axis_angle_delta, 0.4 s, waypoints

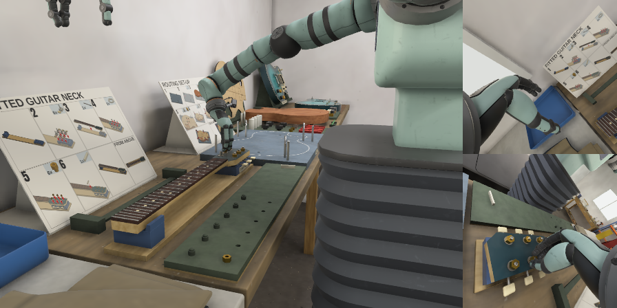R 485 -327 65, 1 3 -100, -64 77 2, 6, tips 13 30 105, 20 48 105, 5 49 106. L 501 254 389, 0 0 -100, -100 0 0, 70, tips 12 2 105, 18 -80 105, 3 -81 105. Base. Camera 77 774 329, 32 -92 -24, -94 -33 0

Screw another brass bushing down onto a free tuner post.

right position: 0.0 0.1 -0.4; rotation: -0.18 0.02 0.98 7.6; gripper: 0.0; thumb: 0.1 0.9 -0.3; index: -0.2 -0.6 -0.2; middle: 0.0 -0.4 -0.2
left position: 0.0 0.0 0.0; thumb: 0.0 0.0 0.0; index: 0.0 0.0 0.0; middle: 0.0 0.0 0.0
base: 0.0 0.0 0.0
